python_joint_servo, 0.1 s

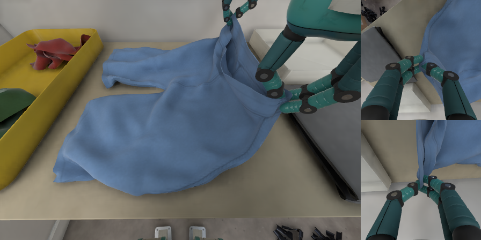R joints 92 43 -91 71 81 -57 -38, 644 -153 123, 38 3 -92, -2 100 2, 0, tips 0 -3 146, 12 5 148, -12 2 146. L joints 118 13 -102 99 -83 49 170, 312 -151 120, 6 -16 -98, 46 88 -11, 0, tips 0 8 145, 12 -4 145, -12 -2 146. Torso joints 484. Base. Head 0 54. Camera 181 0 250, 58 0 -81, 0 -100 0
right.servo_j([1.608, 0.753, -1.581, 1.239, 1.417, -1.000, -0.666])
right.gripper.move(0.000)
right.move_thumb(0.000, -0.003, 0.146)
right.move_index(0.012, 0.005, 0.148)
right.move_middle(-0.012, 0.002, 0.146)
left.servo_j([2.054, 0.223, -1.786, 1.733, -1.443, 0.855, 2.966])
left.gripper.move(0.000)
left.move_thumb(0.000, 0.008, 0.145)
left.move_index(0.012, -0.004, 0.145)
left.move_middle(-0.012, -0.002, 0.146)
torso.move(0.484)
base.move(0.000, 0.000, 0.000)
head.move(-0.001, 0.948)

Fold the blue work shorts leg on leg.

right.servo_j([1.567, 0.767, -1.602, 1.222, 1.401, -0.963, -0.688])
right.move_thumb(0.000, 0.026, 0.125)
right.move_index(0.012, -0.020, 0.133)
right.move_middle(-0.012, -0.020, 0.133)
left.servo_j([2.010, 0.120, -1.799, 1.608, -1.446, 0.857, 2.934])
left.move_thumb(0.000, -0.020, 0.127)
left.move_index(0.012, 0.017, 0.134)
left.move_middle(-0.012, 0.018, 0.134)
torso.move(0.483)
